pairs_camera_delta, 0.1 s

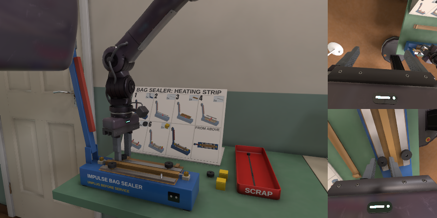R -126 139 638, 0 98 17, -54 15 -83, 32. L -388 -207 779, 0 98 18, 94 6 -33, 110. Base. Camera 341, 0 -98 -18

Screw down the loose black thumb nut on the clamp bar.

R: position x=-1 y=-2 z=+0 rotation rx=-0.1 ry=+0.5 rz=+0.1 grip=-4 | L: position x=+0 y=+0 z=+0 rotation rx=+0.1 ry=+0.0 rz=+0.0 | base forward=+0 left=+0 turn_left=+0.0
